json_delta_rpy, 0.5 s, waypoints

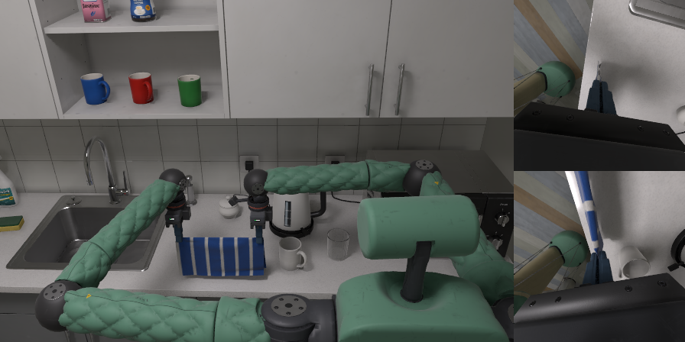R 590 346 1086, -6 0 -100, 100 0 -6, 2. L 591 615 1086, -7 -1 -100, 100 0 -7, 2. Camera -633 254 2027, 87 7 -49, 6 -100 -3

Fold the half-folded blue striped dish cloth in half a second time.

{"right": {"position": {"x": 0.2, "y": -0.3, "z": 0.0}, "grip": 0.00}, "left": {"position": {"x": 0.1, "y": -0.6, "z": -0.2}, "grip": 0.00}}
